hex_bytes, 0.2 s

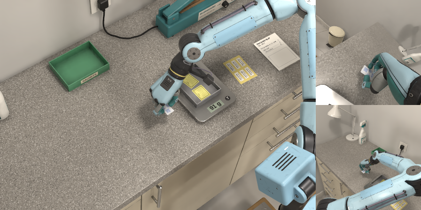R 76 1443 927, 0 100 0, -71 0 -71, 13, tips 18 27 107, 17 65 108, 6 44 65, -10 41 58, -22 41 52. Camera 2421, 3 84 55, 100 -4 0

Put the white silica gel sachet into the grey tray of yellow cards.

800800800800800800FFF800800800800800800800800800800800800800800800
